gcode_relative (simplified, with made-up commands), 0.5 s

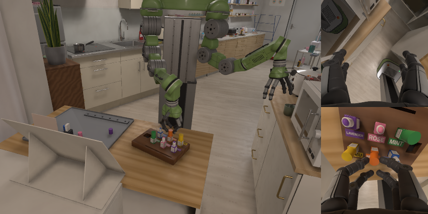R 541 -42 98, -17 6 -98, -33 -94 0, 21, tips 18 -18 147, 18 19 146, -18 11 147, -18 -9 147. L 391 510 253, 15 15 -98, 46 -89 -6, 126, tips 18 74 147, 18 -74 147, -18 -74 147, -18 74 147. Base. Camera 1491 -75 672, -90 -3 -43, -5 100 4

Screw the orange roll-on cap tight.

T1 G91 G1 X5.3 Y8.3 Z0.1 A0.1 B-0.1 C-31.0 S1.5
T1 M100 (thumb) 0.0 17.1 -7.5
T1 M100 (index) 0.0 -24.2 -11.4
T1 M100 (middle) 0.0 -20.1 -11.5
T1 M100 (ring) 0.0 21.2 -12.1
